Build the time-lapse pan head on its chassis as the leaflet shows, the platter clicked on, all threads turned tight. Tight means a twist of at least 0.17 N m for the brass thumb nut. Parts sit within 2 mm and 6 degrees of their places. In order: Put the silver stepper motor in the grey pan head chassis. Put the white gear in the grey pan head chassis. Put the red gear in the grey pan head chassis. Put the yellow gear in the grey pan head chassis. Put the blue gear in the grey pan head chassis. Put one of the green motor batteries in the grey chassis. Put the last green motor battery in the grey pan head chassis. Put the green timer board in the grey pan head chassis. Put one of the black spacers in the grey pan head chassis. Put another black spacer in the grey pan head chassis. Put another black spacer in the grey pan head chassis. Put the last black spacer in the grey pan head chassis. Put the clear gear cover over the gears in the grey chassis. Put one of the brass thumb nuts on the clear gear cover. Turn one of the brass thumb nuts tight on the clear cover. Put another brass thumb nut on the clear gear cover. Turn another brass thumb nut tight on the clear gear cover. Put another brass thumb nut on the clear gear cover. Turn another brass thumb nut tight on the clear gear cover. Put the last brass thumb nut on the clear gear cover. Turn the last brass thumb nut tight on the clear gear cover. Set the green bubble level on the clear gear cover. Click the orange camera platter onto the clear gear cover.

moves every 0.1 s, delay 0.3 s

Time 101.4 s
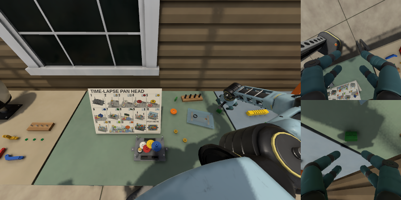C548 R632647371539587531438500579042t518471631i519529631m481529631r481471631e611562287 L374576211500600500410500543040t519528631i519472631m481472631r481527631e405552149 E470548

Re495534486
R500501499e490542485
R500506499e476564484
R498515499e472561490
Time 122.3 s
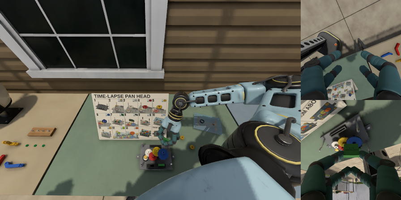C548 R513633295480587455591500459026t518480630i519522631m481506626r481494626e595557313 L374576211500600500410500543040t519528631i519472631m481472631r481527631e405552149 E470548

R473526463500478501500
R483530475500486501500
R492530485500492501500
R497525492
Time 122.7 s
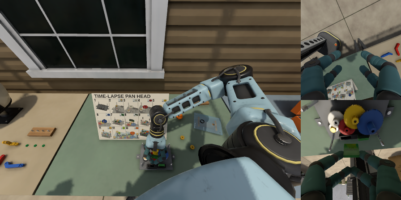C548 R501641278498587450600499495026t518480630i519522631m481506626r481494626e571562327 L374576211500600500410500543040t519528631i519472631m481472631r481527631e406552149 E470548

R500518497
R501511499
hold
hold
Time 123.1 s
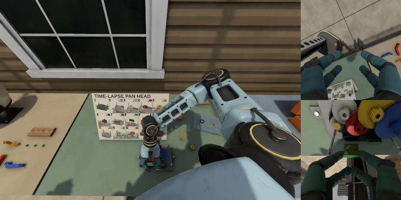C548 R499648275500587450600500500026t518480630i519522631m481506626r481494626e563567328 L374576211500600500410500543040t519528631i519472631m481472631r481527631e405552149 E470548

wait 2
R501500500
R501502501499499500500
R500504501499499499500
R500506501499499499500
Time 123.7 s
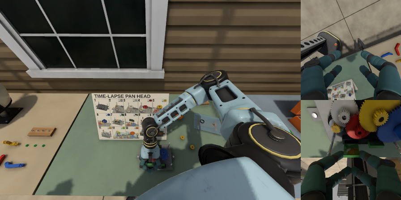C548 R499650275500587450600500499026t518480630i519522631m481506626r481494626e563568328 L374576211500600500410500543040t519528631i519472631m481472631r481527631e405552149 E470548

R500509500
R501511500
R501511499
R501511500
